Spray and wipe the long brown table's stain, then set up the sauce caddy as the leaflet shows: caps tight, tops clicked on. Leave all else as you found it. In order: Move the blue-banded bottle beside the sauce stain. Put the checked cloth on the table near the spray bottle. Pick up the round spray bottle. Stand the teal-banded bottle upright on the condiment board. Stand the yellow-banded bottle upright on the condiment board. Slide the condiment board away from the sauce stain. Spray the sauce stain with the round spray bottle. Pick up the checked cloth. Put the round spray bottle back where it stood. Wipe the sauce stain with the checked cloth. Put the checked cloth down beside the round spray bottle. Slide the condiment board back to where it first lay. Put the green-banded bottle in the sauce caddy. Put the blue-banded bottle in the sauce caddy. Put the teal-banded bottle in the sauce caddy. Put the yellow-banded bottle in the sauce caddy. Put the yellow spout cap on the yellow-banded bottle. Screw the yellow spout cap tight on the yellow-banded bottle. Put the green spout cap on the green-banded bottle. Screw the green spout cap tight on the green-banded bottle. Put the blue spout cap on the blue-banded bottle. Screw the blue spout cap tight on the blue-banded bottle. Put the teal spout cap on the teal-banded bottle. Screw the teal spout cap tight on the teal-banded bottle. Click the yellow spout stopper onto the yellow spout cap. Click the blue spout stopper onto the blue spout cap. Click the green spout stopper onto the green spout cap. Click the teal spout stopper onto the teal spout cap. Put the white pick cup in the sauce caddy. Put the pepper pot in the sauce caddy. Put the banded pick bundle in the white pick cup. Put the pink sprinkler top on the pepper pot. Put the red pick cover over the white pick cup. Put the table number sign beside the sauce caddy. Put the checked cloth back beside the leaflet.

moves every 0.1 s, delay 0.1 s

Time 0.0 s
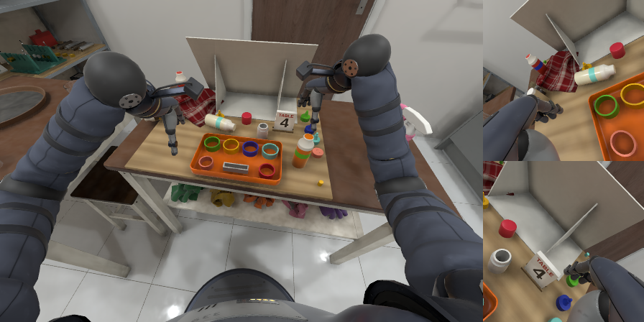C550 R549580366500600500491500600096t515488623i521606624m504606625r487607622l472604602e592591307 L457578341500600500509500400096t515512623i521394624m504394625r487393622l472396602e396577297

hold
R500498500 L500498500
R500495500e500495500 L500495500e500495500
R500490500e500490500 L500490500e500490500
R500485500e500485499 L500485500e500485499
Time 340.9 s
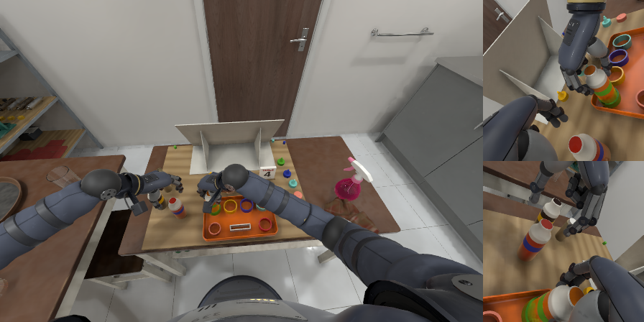C550 R471647330500600498416501554037t515519624i524572625m506571625r490542556l478542551e563620290 L438635325499600500440499420065t515494625i524413626m506413625r490459566l479461560e369585248

R501505500
R501505499
R500504499
R500502500
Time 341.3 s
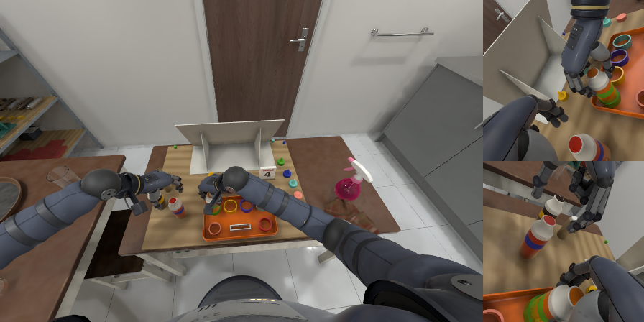C550 R472650330500600498416501554037t515519624i524572625m506571625r490542556l478542551e564620289 L438635325499600500440499420065t515494625i524413626m506413625r490459566l479461560e369585248

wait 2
Rt500514497i499493499m500494498
Rt500502500i500499500m500499500
Rt500499500i500501500m500501500
Rt500498500i500503500m500502500
Rt500497500i500504500m500504500
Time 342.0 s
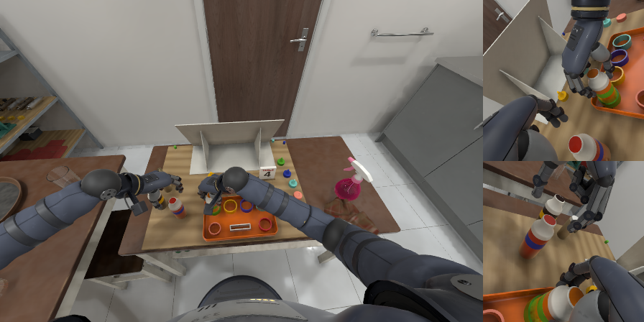C550 R471650331500600498416501554040t515517624i524573625m506572625r490542556l478542551e564620289 L438635325499600500440499420065t515494625i524413626m506413625r490459566l479461560e369585248

Rt500495500i500506500m500508500r500499501l500499501
Rt500492500i500508500m500511500r500497503
Rt500494500i500507500r500499506l500499504
Rt500497500r500499505l500499503
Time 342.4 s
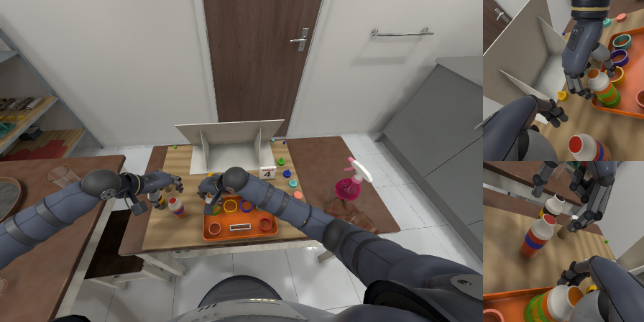C550 R472650331500600498416501554053t515512624i524580625m506580626r490541557l478541551e564621289 L438635325499600500440499420065t515494625i524413626m506413625r490459566l479461560e369585248

Rl501499506
Rr500500502
Rr500500502l501499504
R500494500r500500502l500500502 L500504500
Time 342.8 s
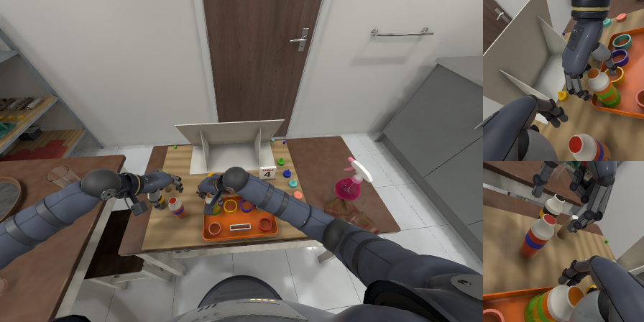C550 R472650331500600498416501554060t515509624i524584625m506584625r490540563l479539557e564621289 L438635325499600500440499420065t515494625i524413626m506413625r490459566l479461560e369585248

R500477500r500500502 L500516501
R504464501500501500500r500500502 L500526501
R515463503500503500500 L501529500
R529472505500504500500 L500528500
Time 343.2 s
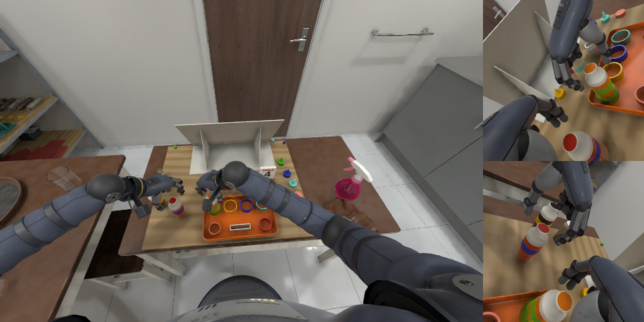C550 R472642331500600498416501554060t515509624i524584625m506584625r490540565l479539559e563619291 L438641326499600499440499420065t515494625i524413626m506413625r490459566l479461560e370588248

R541486507500506500500 L500527500
R548496509500507500500 L501522500t500497500i500504500m500505500
R551501509500508499500 L501512499
R551502509500508499500 Lt500497500i500504500m500505500
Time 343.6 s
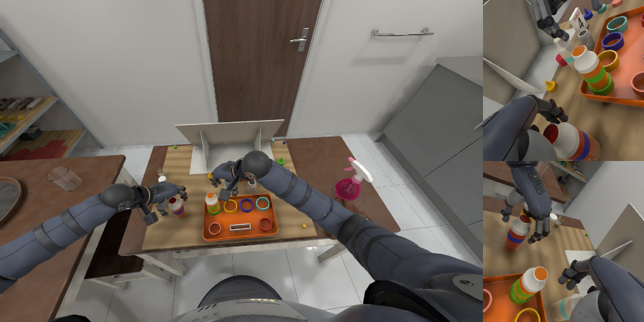C550 R488634334500600499421501561060t515509624i524584625m506584625r490540566l479539559e575617290 L438652326499600499440499420064t515493625i524414626m506414625r490459566l479461560e372592247

R550502509500508500500 Lt500497500i500504500m500505500
R550502510500508500500 Lt500497500i500505500m500505500
R551502510500508500500 L500500500t500496500i500505500m500505500
R551502509500508500500 Lt500496500i500505500m500505500
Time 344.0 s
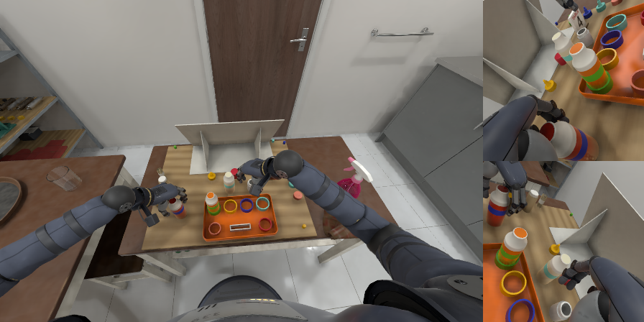C550 R510635338500600499429501570060t515509624i524584625m506584625r490540566l479539559e592614283 L438653326499600500440499420054t515489625i524420626m506421626r490459566l479461560e373593247

R550502509500508500500 Lt500496500i500506500m500505500
R550502509500508499500 Lt500496500i500506500m500505500
R550502510500508499500e528486479 Lt500495500i500506500m500506500
R550501510501508500500 Lt500495500i500506500m500506500
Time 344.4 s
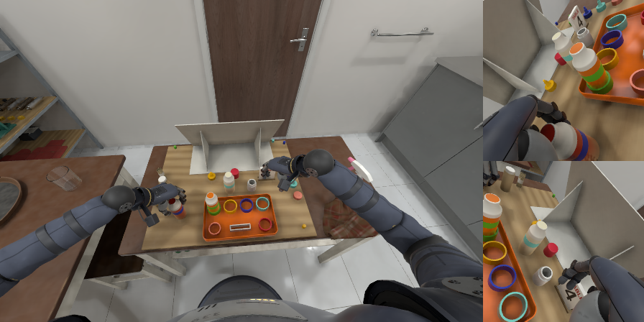C550 R531636342500600499438501578060t515509624i524584625m506584625r490540566l479539559e607608275 L438653326499600500440499420043t515485625i524427626m506427626r490459566l479461560e372593246

R551502509501508500500 Lt500498499i500502499m500501499
R551502509500508500500 Lt500489498i499505498m500504498r500500498l500500499
R551502509500508500500 Lt501480496i499508498m500507497r500500497l500500497
R542501508500507499500 Lt502477496i499511498m500510497l501500497
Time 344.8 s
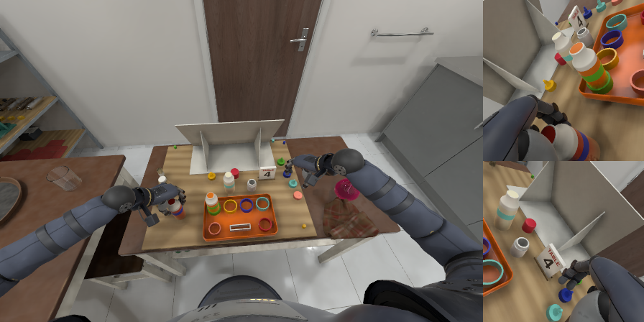C550 R553637346500600500448500585060t515509624i524584625m506584625r490540566l479539559e618600266 L437653326499600500440499420039t515484624i524429625m506430625r490459566l479461559e372593246

R523501504 Lr500500497
Lt502478495i499513497m500511496r500500497l501499498
R500500500500500500500 Ll500500498
Lr500500497l500500498
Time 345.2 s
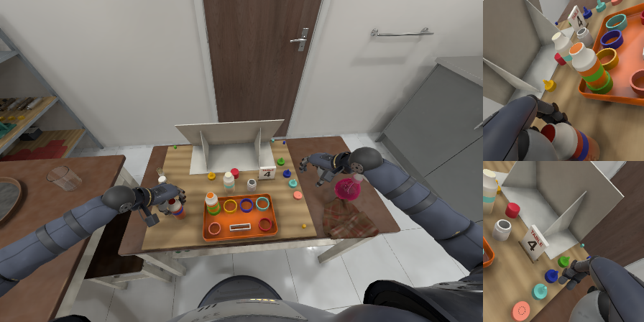C550 R564637348500600500453500588060t515509624i524584625m506584625r490540566l479539559e622595262 L437653326499600500440499420037t515482624i524429626m507430625r490459562l479460556e372593246

Li498512497l500500498
Lr500500497l500499498
hold
L501499500
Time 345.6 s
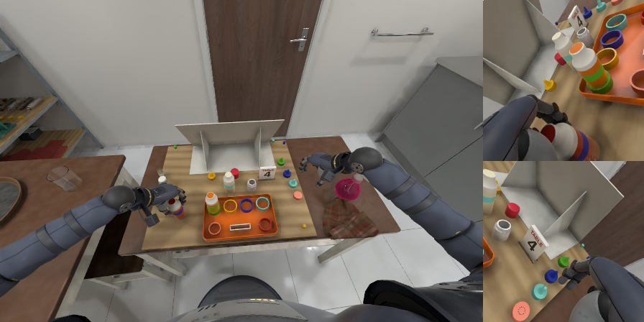C550 R565637348500600500453500588060t515509624i524584625m506584625r490540566l479539559e623595262 L437653326499600500440499420037t515482624i524429625m507430625r491460559l479460553e372593246

Lr499499498l500499498
hold
hold
L501481499t503478495m499511497r500498499
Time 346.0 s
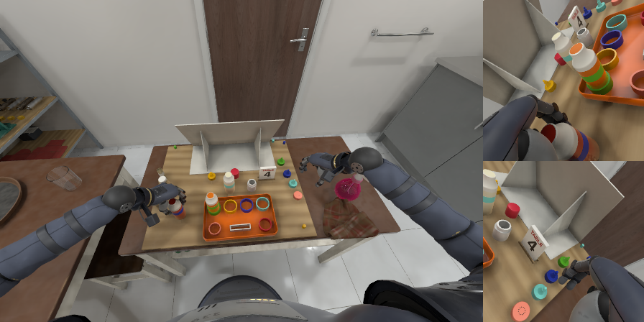C550 R564637348500600500453500588060t515509624i524584625m506584625r490540566l479539559e623595262 L438653326499600500440499420037t515482624i524429625m507430625r490459556l478459551e373593246

L505466497500501500500
L519468489
L533481480500502500500
R500500500 L541491475
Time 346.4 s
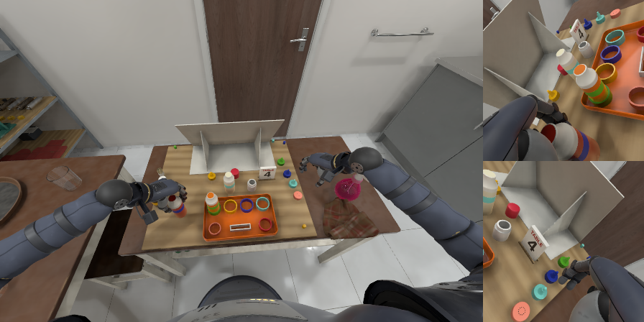C550 R565637348500600500453500588060t515509624i524584625m506584625r490540566l479539559e623595262 L443642322499600500439499421037t516482624i524429625m506430625r490457556l478459551e372590247

L543497473500502500500
L544500474499502500500
L546501477499502500500
L548501483500503500500
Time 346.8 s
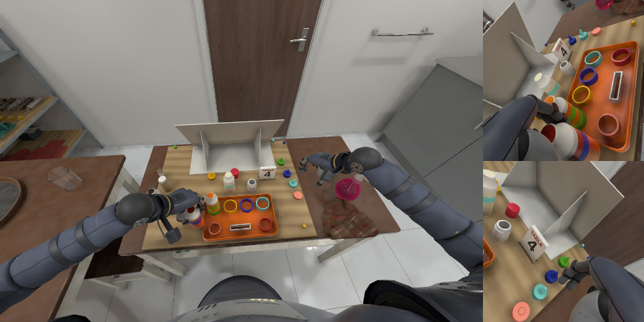C550 R564637348500600500453500588060t515509624i524584625m506584625r490540566l479539559e623596262 L462641312499600499436499423037t516482624i524429625m506430625r490457556l478459551e378600250

L550501491500503500500
L549500504500503500500
L547500516500503500500
L541500528500503500500t500478495e539512536
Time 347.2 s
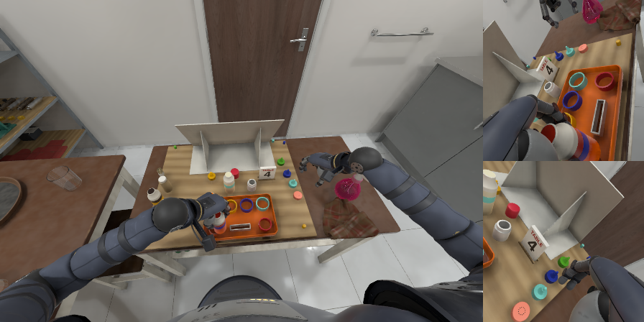C550 R564637348500600500453500588060t515509624i524584625m506584625r490540566l479539559e622596263 L483642310499600500433499426037t516482624i524429625m506430625r490457556l478459551e394613258

L536501535500502499500e536504536
L532501539500502499500
L530502537500502499500
L524507531500502500500
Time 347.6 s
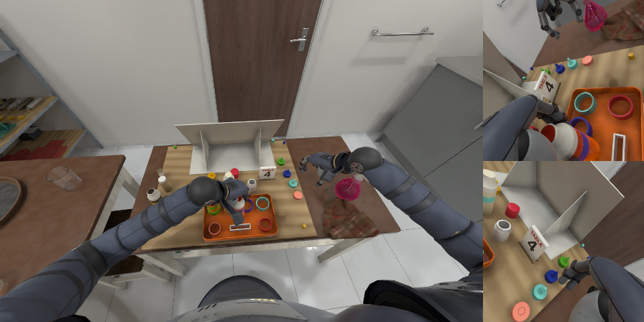C550 R564637348500600500453500588060t515509624i524584625m506584625r490540566l479539559e623596262 L498643325499600499431499428037t515482624i524429625m506430625r490457556l478459551e410616273

L517512522
L508509511
L502503503501500499500
L499500500
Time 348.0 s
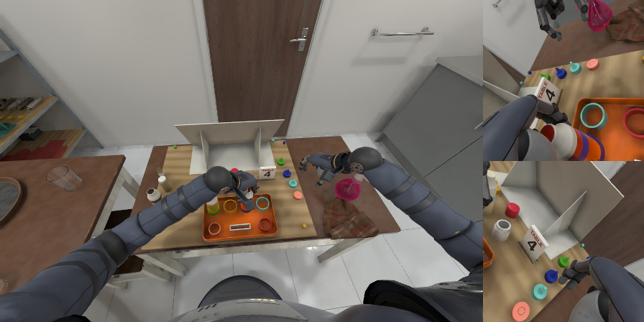C550 R564637348500600500453500588060t515509624i524584625m506584625r490540566l479539559e622596262 L504646333499600499430498429037t515482624i524429625m506430626r490457556l478459551e419616279

hold
hold
L500499501502500500500
L500497502503500500500
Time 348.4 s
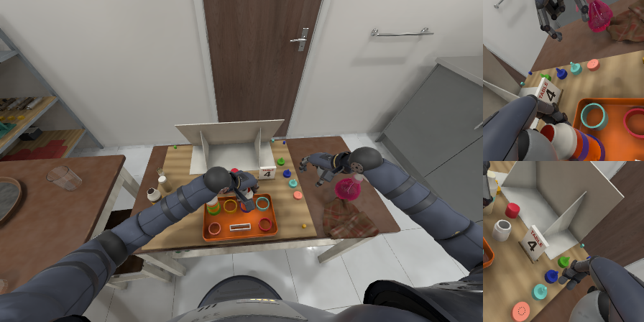C550 R564637348500600500453500588060t515509624i524584625m506584625r490540566l479539559e622596262 L504646333499600499430499429037t515482624i524429625m506430626r490457556l478459551e419616279

L501497502503500499500t503478495
L500501501
L500504500501500500500
L500505500
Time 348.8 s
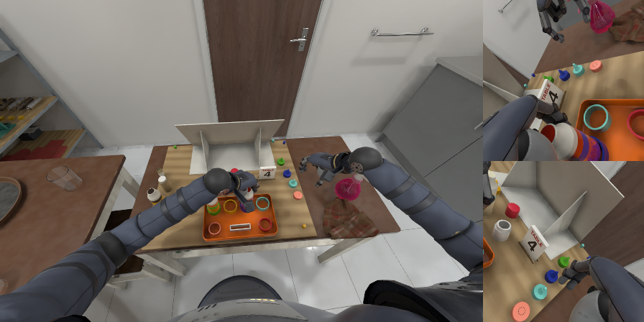C550 R564637348500600500453500588060t515509624i524584625m506584625r490540566l479539559e622596262 L504646334500600503430502429037t516482624i524429625m506430626r490457556l478459551e418616279

L500505500
L500506500
L500506500
L500505500
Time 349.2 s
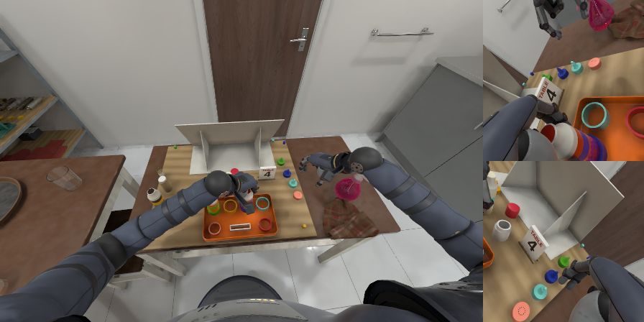C550 R564637348500600500453500588060t515509624i524584625m506584625r490540566l479539559e623596262 L504649334499600503430502429037t516482624i524429625m506430626r490457556l478459551e418617278

L500505500
L500505500
L500505500
L500503500
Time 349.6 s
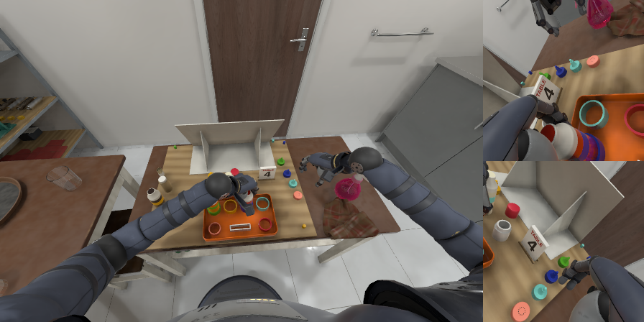C550 R564637348500600500453500588060t515509624i524584625m506584625r490540566l479539559e623596262 L504651334499600503430502429037t516482624i524429625m506430626r490457556l478459551e418618277

hold
hold
L499504499
R498498500 L499507499t501483497i498509498m500508497
R486491501500498500500 L499507499t500494499i499503499m500503499
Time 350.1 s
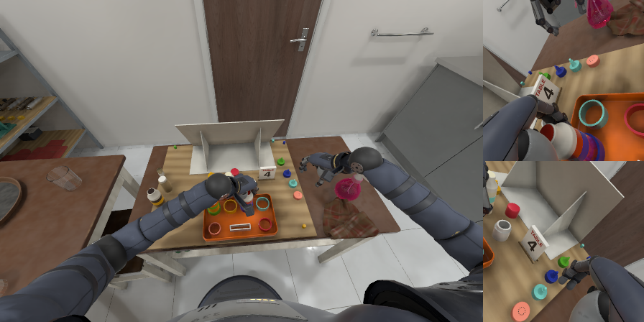C550 R564637348500600500453500588060t515509624i524584625m506584625r490540566l479539559e622596262 L504652334500600504430502429037t516482624i524429625m506430625r490457556l478459551e418618277

R471484502500497500500t500499500i499501500m500501500 Lt500501500i500499500m500499500
R457488504500496500500 Lt501502500i501498500m500498500
R448495505500494500500i500501500 L498502500t501503500i500497500m500497500
R445499505500494500500 L499483500t500504500i500496500m500496500
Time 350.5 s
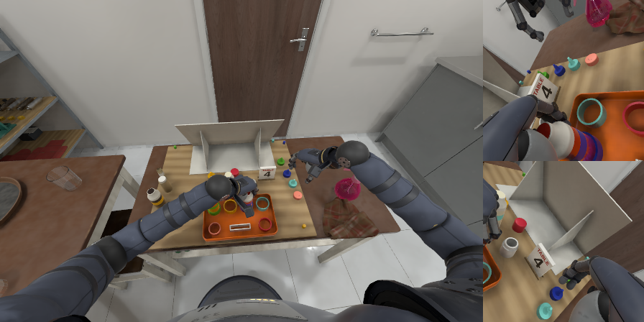C550 R550632349500600500449500586061t515509624i523585625m506585625r490540566l479539559e617600269 L504653334499600503430502429042t516484624i524427625m506428626r490457556l478459551e418618276

R445500504500494500500i500501500m500501500 L498464500t500504500i500494500m500493500r500501502l500501501
R445501504500494500500 L487460500500499500500t499508500i500490500m500489500r500501504l500501503
R445501504501494500500t500499500i500501500m500501500 L473467501t499501500i500496500m500495500r500503505l501503504
R445501504501494500500 L459480501499498500500t499503500i500495500m500495500r500501506l501501505
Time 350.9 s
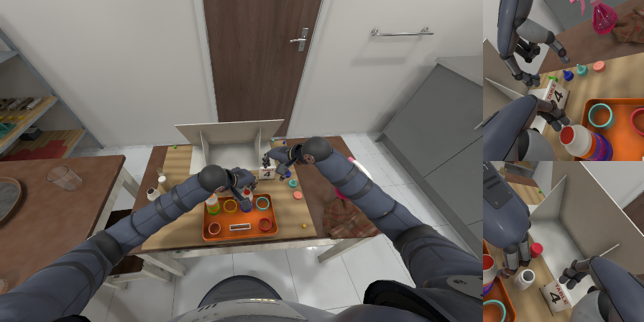C550 R527633351500600500441500581062t515508624i524586625m506586625r490540566l479539559e601608282 L500640334499600504430502428057t515490624i524418625m506418626r490458559l478460553e416615279

R444500504500494500500t500499500i500501500m500501500 L449492501499497500500t500501500m500497500
R444500504500494500500 L445498500499497500500r500500504l500500502
R445500504500494501500t500499500i500501500m500501500 L446499500499497500500t500501500i499498500m500498500l500500502
R446501504500494501500 L447498501499497500500r500500502
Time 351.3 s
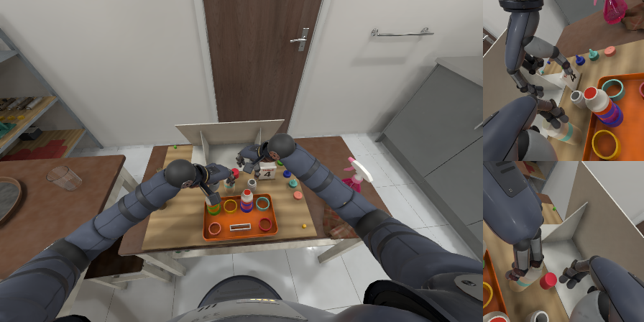C550 R503633353500600500434500575064t515508624i524586625m506587625r490540566l479539559e584612292 L479636334500600502433502426061t515491624i524415625m506415626r490460564l479461557e401611274

R449501503501494500500 L447498501499497500500t500501500i500499500r500500501l500500502
R468500502501496500500 L446499501499497500500
L446499501499497500500t500501500i500499500m500499500
R501500500 L447498501499497501500
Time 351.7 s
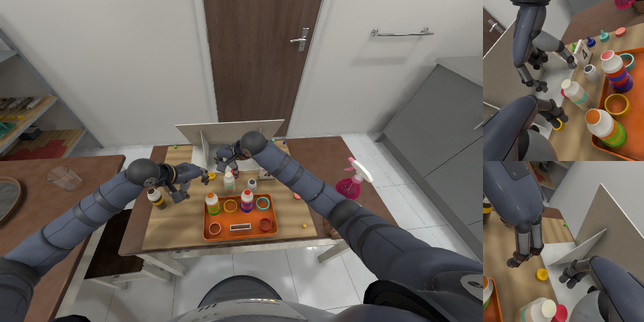C550 R486633354501600500429500570065t515507624i524587625m506587625r490540566l479539559e569612299 L459636334500600501436501423063t515492624i524414625m506414626r490460566l478461559e385603263

L448498500500497501500t500501500
R501500500 L446499500499497500500
L445499501499497500500t500501500i500499500m500499500
L446499501499497500500
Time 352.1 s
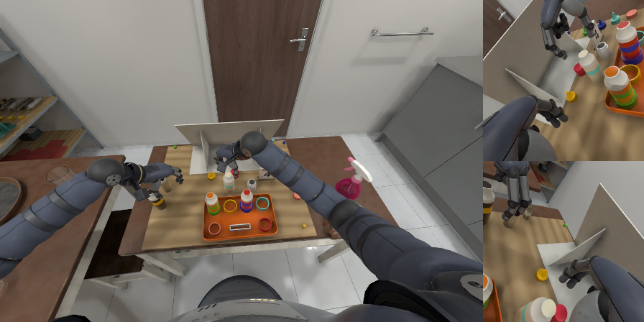C550 R486633354500600500429500570065t515507624i524587625m506587625r490540566l479539559e568612299 L433635335499600500440500420064t515493624i523413625m506414626r490460566l478461559e373592252

L450499501500497500500
L469498501500498500500
L490499500
L500500500
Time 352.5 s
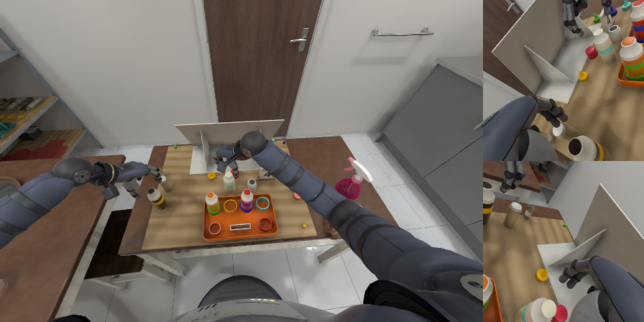C550 R486633354500600500429500570065t515507624i524587625m506587625r490540566l479539559e568612299 L416634335500600500443500418066t515493624i524413625m506413625r490460566l478461559e367582245

hold
R500500500
hold
R500507500
R501518501
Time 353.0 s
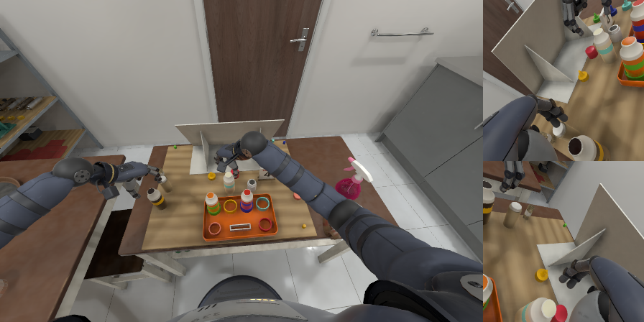C550 R486633354500600500429500570065t515507624i524587625m506587625r490540566l479539559e568612299 L416634335499600500443499418066t515493624i524413625m506413625r490460566l478461559e367582245

R502527501
R501529500
R500528499
R500527499
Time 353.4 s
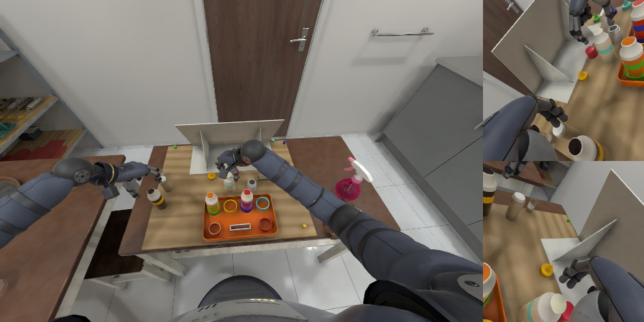C550 R486643354500600500429500570065t515507624i524587625m506587625r490540566l479539559e569615295 L416634335499600500443499418066t515493624i524413625m506413625r490460566l478461559e367582245

R500521500
R500511500
hold
hold
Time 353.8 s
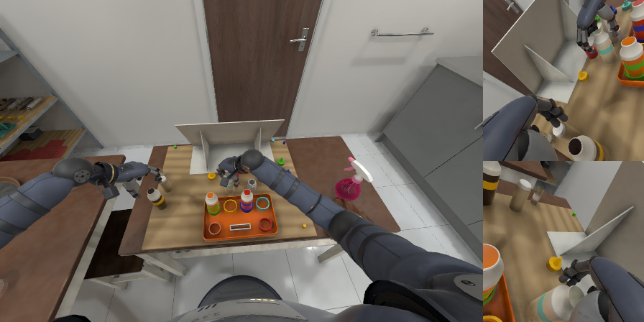C550 R486652354500600500429500570065t515507624i524587625m506587625r490540566l479539559e569617293 L416634335499600500443499418066t515493624i524413625m506413625r490460566l478461559e367582245

Rt500505500i500495500m500495500
R500499500
Ri500495500m500495500
Rt500504500i500495500m500495500
Rt500504500i500495500m500495500
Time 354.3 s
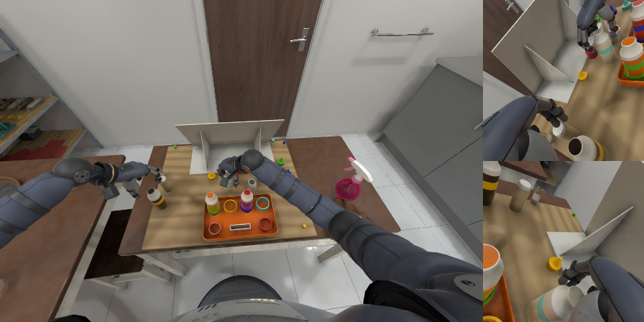C550 R486651354500600500429500570056t515511624i524582625m506582625r490540566l479539559e569617293 L416634335499600500443499418066t515493624i524413625m506413625r490460566l478461559e367582245

Rt500504500i500495500m500495500
Rt500504500i500495500m500495500
Rt500504500i500495500m500495500
Rt500504500i500495500m500495500
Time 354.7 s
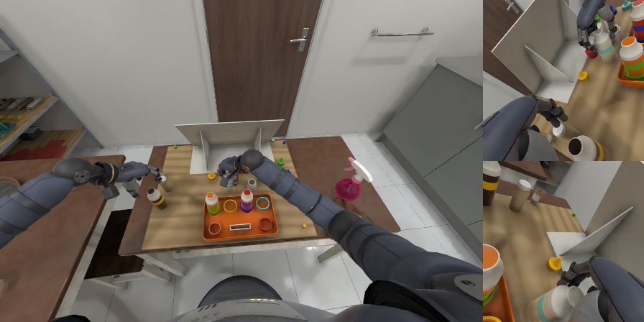C550 R486651354500600500429500570045t515516624i524576625m506576625r490540566l479539559e569617293 L416635335499600500443499418066t515493624i524413625m506413625r490460566l478461559e367582245

Rt500504500i500498500m500495500
Rm500498500
Rt501512498i499495499m500495498r500501498l500500498
Rt502520496i499491498m500492497r500500497
Rt502522495i499489498m500490496r500500497l501500497
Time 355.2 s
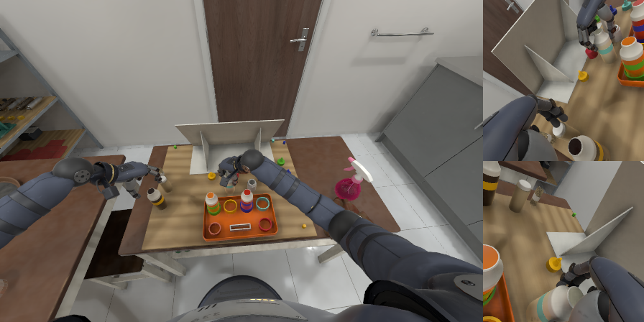C550 R486651354500600500429500570039t515519624i524573625m506572625r490540565l478539558e569617293 L416635335499600500443499418066t515493624i524413625m506413625r490460566l478461559e367582245

Rt502522495i499488498m500489497r500500497
Rr500500497l501501498
Rm500489497r500500497l500500498
R500490500t501522495r500500497l500500498
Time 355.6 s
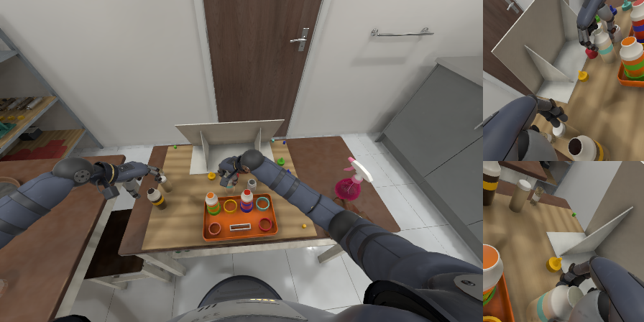C550 R486651354500600500429500570038t515519624i524572625m506572625r490540561l479540556e569617293 L416635335499600500443499418066t515493624i524413625m506413625r490460566l478461559e367582245

R501473500
R506462504r500501497l500501498
R515462509
R528472513500501500500
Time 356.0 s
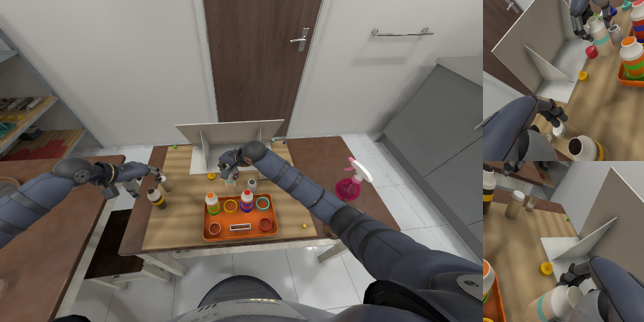C550 R488640355500600500429500570038t515519624i524572626m506572625r490541558l479540553e570615295 L416635335499600500443499418066t515493624i524413625m506413625r490460566l478461559e367582245

R539485514499502500500r499501499l500501498
R544495504499502500500
R543498486
R537499469500501500500r500502499
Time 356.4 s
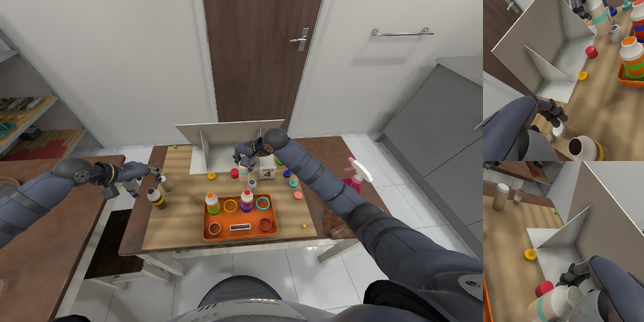C550 R504635358500600500431500572038t515519624i524572626m506572625r490542557l478542551e579611296 L416635335499600500443499418066t515493624i524413625m506413625r490460566l478461559e367582245

R531499459
R526501457500501500500
R523505459
R517512469499501500500
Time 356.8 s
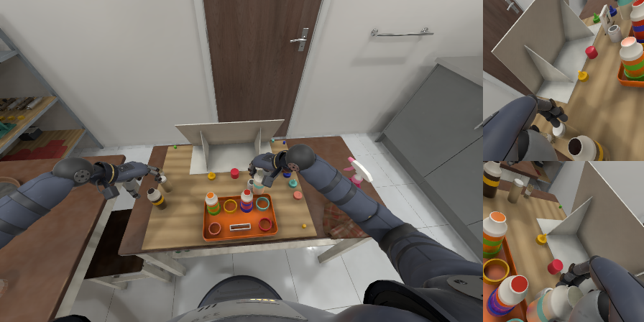C550 R517635342499600501432499573038t515519624i524572626m506572625r490543556l478542551e596612283 L416634335499600500443499418066t515493624i524413625m506413625r490460566l478461559e367582245

R509521483
R503521494
R500512499500500499500
hold
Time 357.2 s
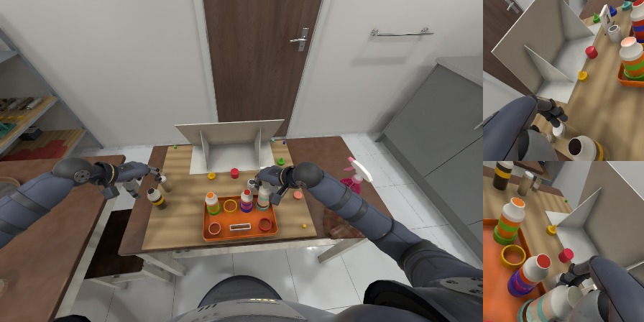C550 R521642335500600500432500573038t515519624i524572626m506572625r490543556l478542551e602613274 L416634335499600500443499418066t515493624i524413625m506413625r490460566l478461559e367582245

hold
Rt503522494
hold
hold
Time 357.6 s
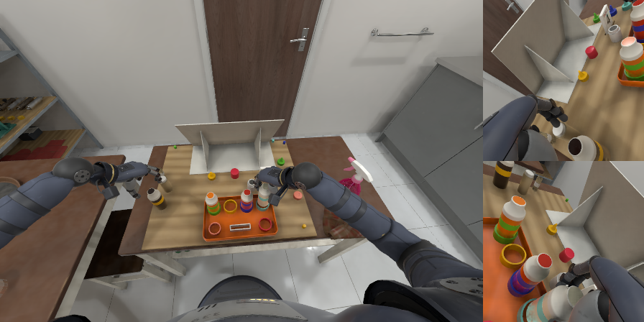C550 R521643335500600500432500573038t515519624i524572626m506572625r490543556l478542551e602613274 L416634335499600500443499418066t515493624i524413625m506413625r490460566l478461559e367582245

R501500499499500501500
R501502499498500502500
R501504499498500501500
R500505500
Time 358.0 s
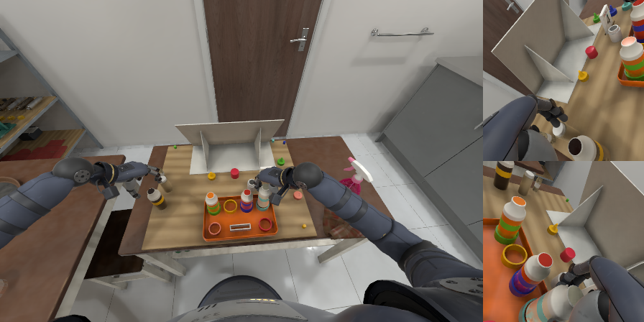C550 R521643335499600498432500573037t516519624i524572626m506572625r490543556l478542551e602613273 L416634335499600500443499418066t515493624i524413625m506413625r490460566l478461559e367582245

R500505500
R500505499
R500505499
R500506500
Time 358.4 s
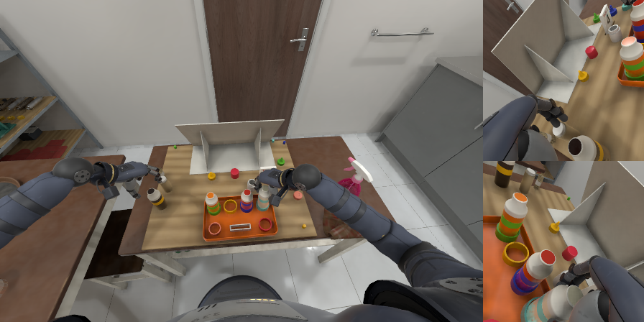C550 R521645335499600498432501573037t516519624i524572626m506572625r490543556l478542551e602613273 L416635335499600500443499418066t515493624i524413625m506413625r490460566l478461559e367582245

R500506500
R500505500
R500504500
R500505500t501522495
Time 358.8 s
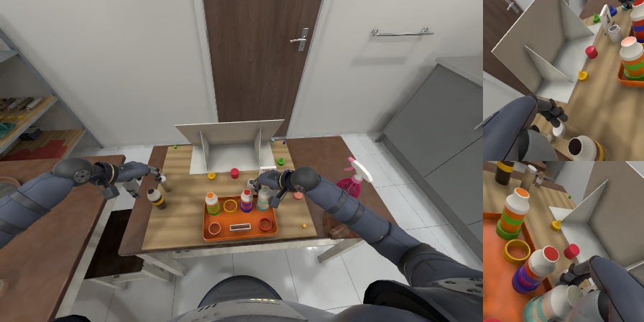C550 R521648335499600498432501573037t516519624i524572626m506572625r490543556l478542551e602614272 L416635335499600500443499418066t515493624i524413625m506413625r490460566l478461559e367582245

R500504499
R500502499
hold
hold
Rt501513498i499493499m500493498
